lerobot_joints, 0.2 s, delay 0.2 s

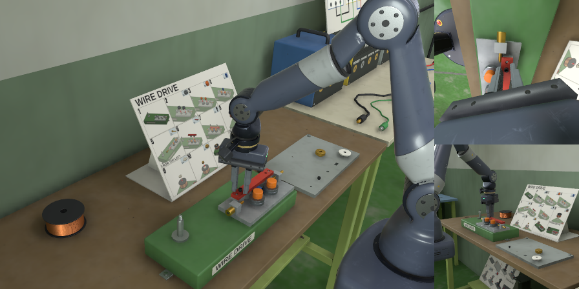R joints -16 32 96 0 52 -97, 458 117 108, 0 0 -100, 92 40 0, 18. Torso joints 530. Base. Camera -40 824 719, 55 -67 -49, -76 -65 4
{"j1.pos": -16.3, "j2.pos": 31.8, "j3.pos": 95.9, "j4.pos": 0.0, "j5.pos": 52.2, "j6.pos": -97.5, "grip.pos": 17, "t1.pos": 530.0, "forward.pos": 0.0, "left.pos": 0.0, "turn_left.pos": 0.0}

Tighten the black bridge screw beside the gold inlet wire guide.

{"j1.pos": -16.3, "j2.pos": 31.7, "j3.pos": 95.9, "j4.pos": 0.0, "j5.pos": 52.3, "j6.pos": -153.6, "grip.pos": 17, "t1.pos": 530.0, "forward.pos": 0.1, "left.pos": 0.1, "turn_left.pos": 0.0}
